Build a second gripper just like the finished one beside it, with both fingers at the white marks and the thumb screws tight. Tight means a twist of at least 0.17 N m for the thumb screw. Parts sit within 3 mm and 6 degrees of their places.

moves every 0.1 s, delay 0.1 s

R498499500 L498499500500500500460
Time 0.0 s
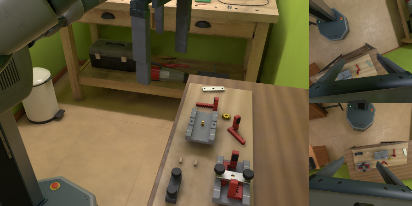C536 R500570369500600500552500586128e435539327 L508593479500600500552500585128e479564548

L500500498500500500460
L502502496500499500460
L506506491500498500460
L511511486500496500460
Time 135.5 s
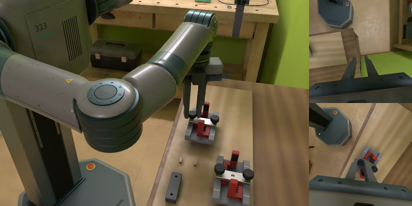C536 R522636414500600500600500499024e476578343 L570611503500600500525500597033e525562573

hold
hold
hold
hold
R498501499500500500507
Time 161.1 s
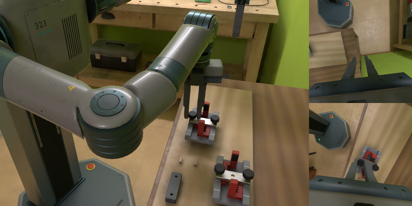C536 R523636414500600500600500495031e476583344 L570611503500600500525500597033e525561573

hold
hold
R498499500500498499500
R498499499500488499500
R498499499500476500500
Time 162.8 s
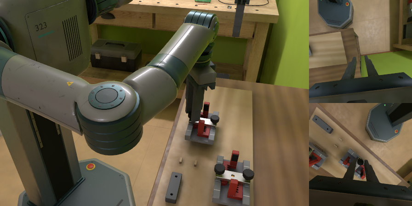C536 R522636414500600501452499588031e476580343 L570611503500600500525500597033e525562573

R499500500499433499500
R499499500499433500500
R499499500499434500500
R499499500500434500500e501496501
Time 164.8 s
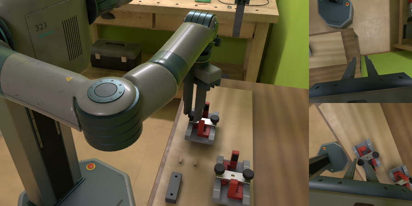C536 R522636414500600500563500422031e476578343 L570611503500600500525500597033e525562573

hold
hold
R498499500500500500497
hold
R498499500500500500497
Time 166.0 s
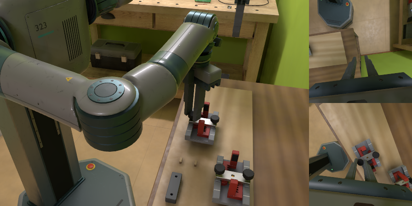C536 R522636414500600500563500422024e476578343 L570611503500600500525500597033e525562573

R499499500500535500500
R499499500500551500500
R499499500500562500500
R498499500500568500500e500500500
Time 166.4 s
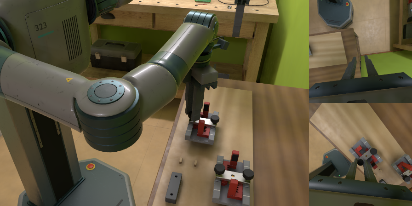C536 R522636414500600500525500403024e476578343 L570611503500600500525500597033e525562573

R498499500500570500500
R499499500500571500500
R499499500500571500500
R499499500500571499500
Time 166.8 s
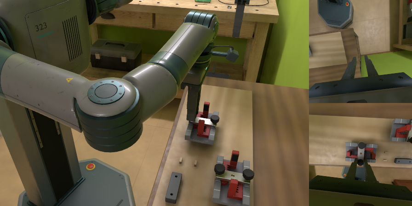C536 R522636414500600500447500415024e476578343 L570611503500600500525500597033e525562573

R499499500500571499500
R499499500501570500500
R499499500501570500500e500500500
R499499500501571500500
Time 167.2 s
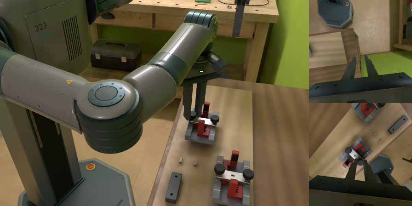C536 R522636414500600500402500481024e476579343 L570611503500600500525500597033e525562573

R499499500500571500500
R499499500500571500500
R499499500500571500500
R499499500500571499500
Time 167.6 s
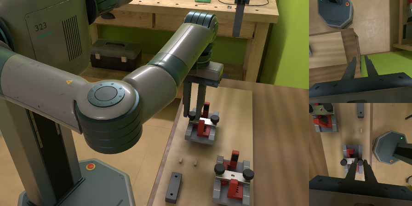C536 R522636414500600500420500559024e476579343 L570611503500600500525500597033e525562573

R499499500500571499500
R499499499500571500500
R499499499501571500500
R499499499501571500500e500502500
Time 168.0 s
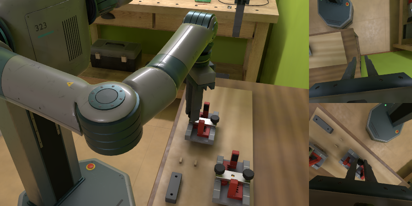C536 R522636414500600500489500599025e476581344 L570611503500600500525500597033e525562573

R498499499500571500500
R498499499500571500500
R499499499500565500500
R499499499500555500500
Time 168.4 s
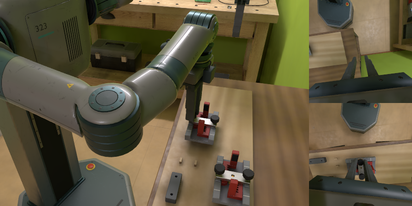C536 R523636414500600500565500576025e476581344 L570611503500600500525500597033e525562573

R499499499500540500500
R499499500500523500500
hold
hold
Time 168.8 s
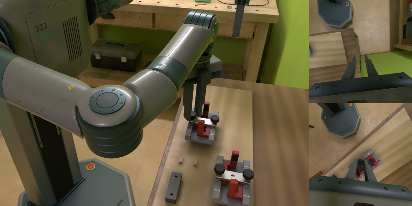C536 R523636414500600500591500542024e476582344 L570611503500600500525500597033e525562573

hold
hold
R499499500500500499507
hold
hold
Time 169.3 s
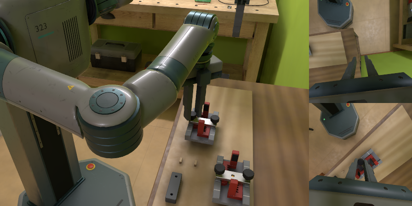C536 R523636414500600500591500541031e476582344 L570611503500600500525500597033e525562573

hold
R498499500500499500500
R498499500500491500500
R498499500500480500500
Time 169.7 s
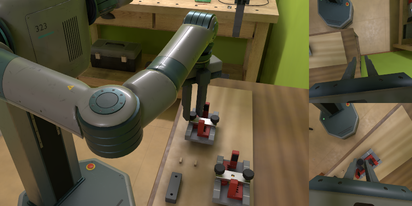C536 R523636414501600500590500543031e476582344 L570611503500600500525500597033e525562573

R498499500500466500500
R498499500500455500500
R499499500500449500500
R499499500500446500500
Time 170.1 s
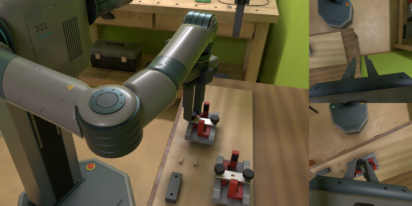C536 R523636414500600500562500579031e476582344 L570611503500600500525500597033e525562573

R499499500500446500500
R498499500500447500500
R498499500500453500500
R499499500500462500500
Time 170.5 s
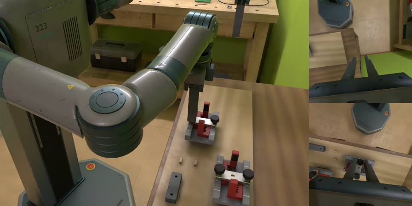C536 R522636414500600500506500600031e476582344 L570611503500600500525500597033e525562573

R499499499500476500500
Re501496501
hold
hold
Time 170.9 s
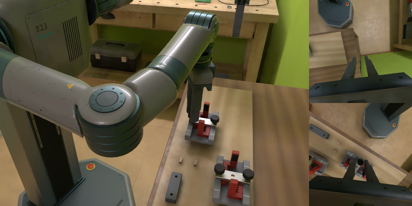C536 R523636414500600500485500599031e476581344 L570611503500600500525500597033e525563573

hold
hold
R498499500
R498499500500500499494
hold
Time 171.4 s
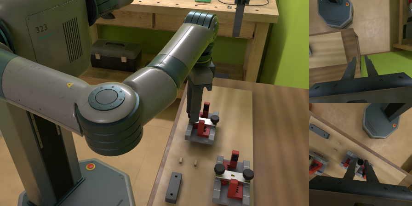C536 R522636414500600500485500599030e476581343 L570611503500600500525500597033e525563573

R498499499500500500494
R498499499500500500500
R498499500500502500500
R498499499500512500500
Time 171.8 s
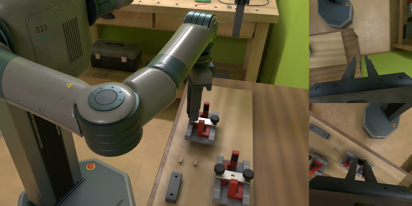C536 R522636414500600500485500599024e476581343 L570611503500600500525500597033e525563573

R498499499500524500494
R498499499500533500500
R498499499500537500500
R498499499500538500500
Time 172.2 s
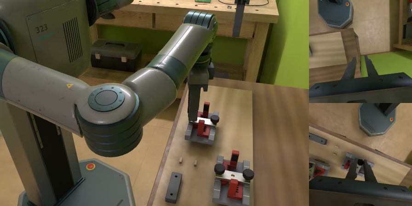C536 R522636414501600500511500599024e476581343 L570611503500600500525500597033e525563573

R499499499500537500500
R499499500500526500500
R499499500500515500500
hold
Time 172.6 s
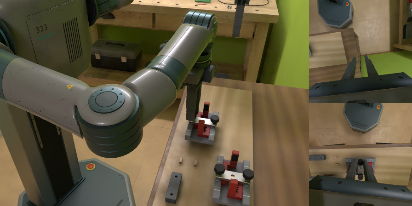C536 R522636414501600500546500589024e476582343 L570611503500600500525500597033e525563573

hold
hold
hold
R499499499500508500500
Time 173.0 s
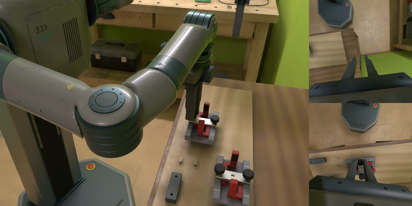C536 R522636414500600500549500587024e476582344 L570611503500600500525500597033e525563573

R499499499500515500500
R499499499500522500500
R499499499500523500500
R499499499500517500500
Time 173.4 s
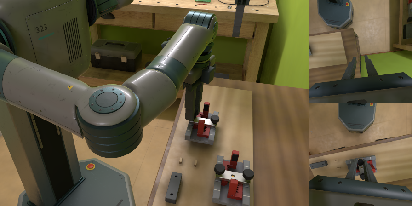C536 R522636414500600500562500578024e476582344 L570611503500600500525500597033e525563573

hold
hold
hold
hold
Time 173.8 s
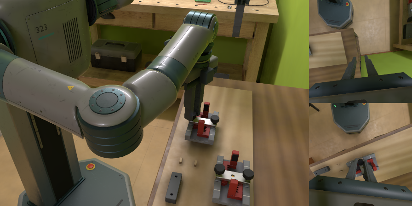C536 R523636414500600500570500571024e476582344 L570611503500600500525500597033e525563573

R498499500500508500500
R498499500500514500500
R498499499500519500500
R498499499500520500500
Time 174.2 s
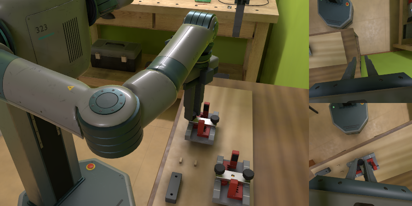C536 R522636414500600500577500564024e476582344 L570611503500600500525500597033e525563573

R498499499500515500500
hold
hold
hold
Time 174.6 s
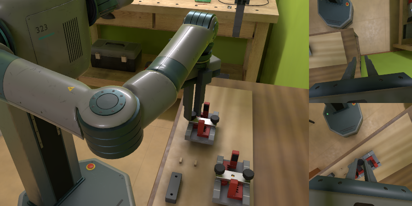C536 R522636414500600500585500552024e476583344 L570611503500600500525500597033e525563573

hold
R498499499500507500500
R498499499500514500500
R498499499500519500500
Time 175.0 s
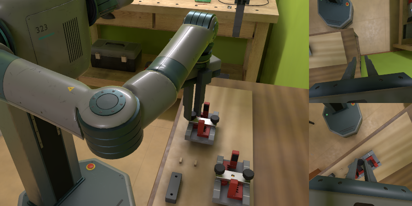C536 R522636414500600500587500549024e476583344 L570611503500600500525500597033e525563573

R498499499500520500500
R498500499500515500500
hold
hold
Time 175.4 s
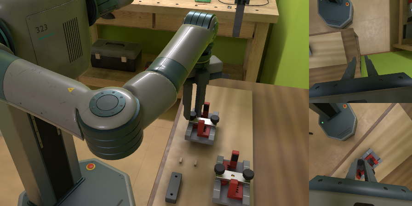C536 R522636414500600501595500531024e476583344 L570611503500600500525500597033e525563573

hold
hold
R498499499499501500514
R498499499499501500511
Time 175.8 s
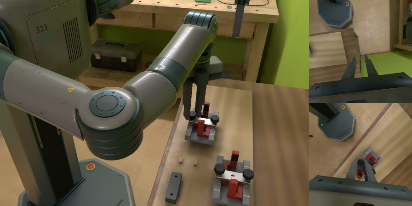C536 R522636414500600501596500529024e476583344 L570611503500600500525500597033e525563573

hold
R499499500500500500500
hold
hold
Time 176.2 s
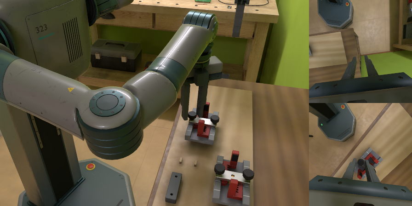C536 R522636414500600500596500529035e476583344 L570611503500600500525500597033e525563573

hold
R498498500500499499500
R499497500500497499500
R499494500500494500500
R499492500500492500500
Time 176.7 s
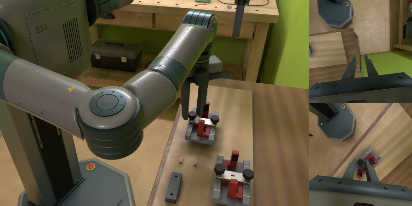C536 R522635414501600500595499532035e476583344 L570611503500600500525500597033e525563573

R499489500500488500500e501489501
R499487500500485500500e500480499
R499487499500481500500e500475499
R501490499500478500500
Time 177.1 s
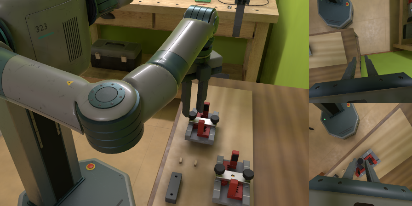C536 R523632414500600500588500547035e476577344 L570611503500600500525500597033e525562573

R503493498501476500500
R506495498501476500500
R509496497500476500500
R510497497500476500500
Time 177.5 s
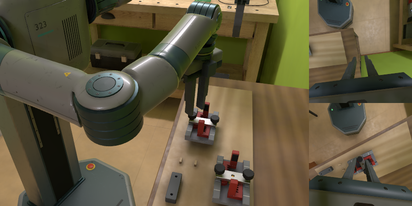C536 R525630413500600501572499569035e476575344 L570611503500600500525500597033e525561573

R511498496500475500500
R512498496500475499500
R512498496500475499500
R513499496500476499500
